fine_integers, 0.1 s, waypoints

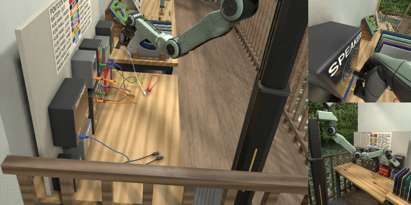R 746 -396 198, 36 26 -90, 24 -95 -18, 0, tips 22 41 129, 24 67 132, 8 53 77, -14 51 68. Base. Camera 80 1264 964, 20 -82 -54, -96 -28 6
74622,-39617,19824,-28430,-2947,-5807,21,2217,4079,12911,2443,6676,13183,845,5343,7665,-1361,5126,6819,0,0,0

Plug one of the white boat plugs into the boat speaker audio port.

75010,-39449,19787,-28433,-2952,-5820,0,2218,4604,12706,2593,6019,12842,841,5371,7642,-1360,5137,6755,8,2,0
